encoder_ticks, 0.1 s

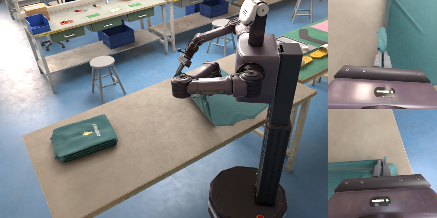R joints 84 82 -108 77 -33 26 -120, 538 -500 105, 51 35 -79, 57 -82 0, 4. L joints 87 7 -100 123 -63 -36 -38, 311 -132 156, 31 -44 -84, -82 -57 0, 4. Torso joints 760. Base. Camera 162 1372 1147, 21 -79 -58, -98 -21 -8
3000,2979,820,2928,1670,2344,688,4,3041,2130,905,3444,1332,1641,1620,4,760,0,0,2048

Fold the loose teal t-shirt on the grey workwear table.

2981,3023,819,2945,1726,2383,685,0,3049,2073,906,3452,1309,1612,1692,0,760,0,0,2048
